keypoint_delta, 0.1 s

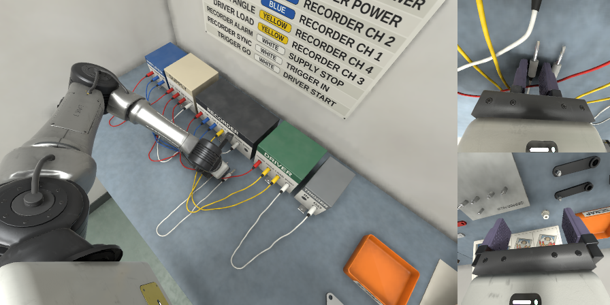R 437 554 -280, 0 100 0, -64 0 76, 94. L -36 670 290, 17 97 17, 71 0 -70, 24. Base. Head 50 62. Camera 1511, 0 88 47, 100 0 0

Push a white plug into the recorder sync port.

R500500500 L496504497500500500500500500 B500500500
